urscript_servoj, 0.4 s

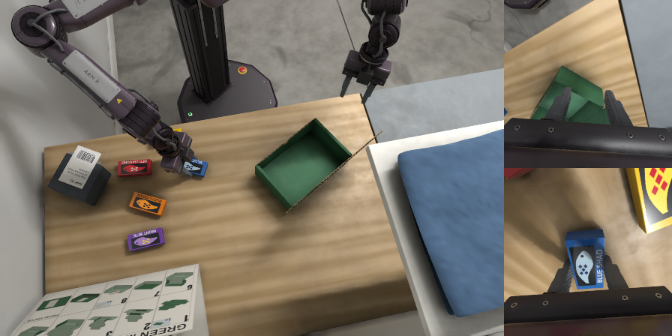R joints 88 102 -109 112 -55 -1 67, 363 -450 16, 24 14 -96, -51 86 0, 44. L joints 106 15 -106 75 -65 19 90, 586 -8 172, 11 -27 -96, 90 44 -1, 51. Torso joints 753. Base. Camera 753 -583 1054, -23 24 -94, 71 71 1
servoj([1.5339, 1.7791, -1.9038, 1.9542, -0.9626, -0.0231, 1.1643]) # right
rq_move(154) # right
servoj([1.8452, 0.2624, -1.8441, 1.3035, -1.1364, 0.3326, 1.5763]) # left
rq_move(138) # left
set_torso([0.753])
set_base([0.000, 0.000, 0.0000])

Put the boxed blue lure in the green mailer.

servoj([1.6162, 1.8290, -1.7285, 2.0325, -1.2043, 0.0248, 1.2426]) # right
rq_move(176) # right
servoj([1.8467, 0.2627, -1.8436, 1.3031, -1.1376, 0.3340, 1.5759]) # left
set_base([0.000, 0.000, 0.0002])
